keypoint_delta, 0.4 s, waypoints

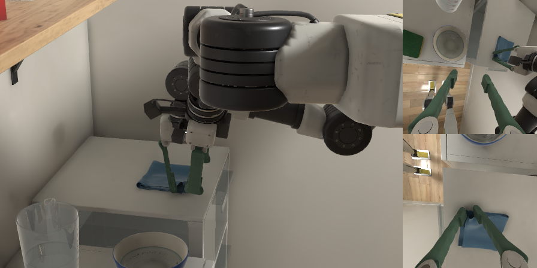R -40 682 1364, -4 100 -2, -100 -4 -7, 18. L -2 541 1145, -8 91 41, 16 -39 90, 64. Camera 1582, 0 38 93, 100 -1 0

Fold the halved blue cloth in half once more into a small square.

R518473498476503503460490502 L500500500
